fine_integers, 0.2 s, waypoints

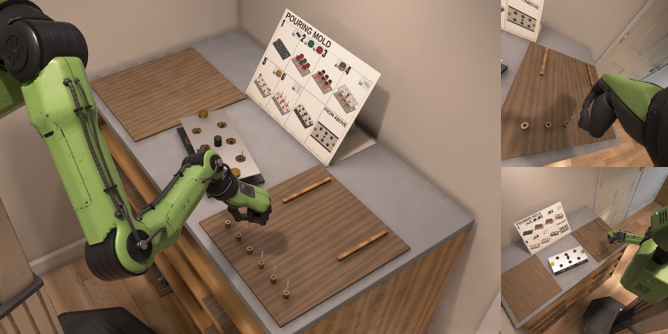R 334 -392 123, 1 0 -100, 69 -73 0, 0, tips 17 36 106, 19 52 108, 7 43 70, -10 41 62. Base. Camera -354 -900 1120, 58 43 -69, 61 -79 1
33364,-39211,12340,29199,11586,112,0,1713,3636,10593,1910,5195,10763,664,4339,7042,-992,4075,6223,0,0,0

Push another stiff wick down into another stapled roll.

36237,-36227,14145,28813,12513,55,13,1740,3731,10543,1901,5061,10694,659,4335,7026,-993,4076,6214,3,0,-3
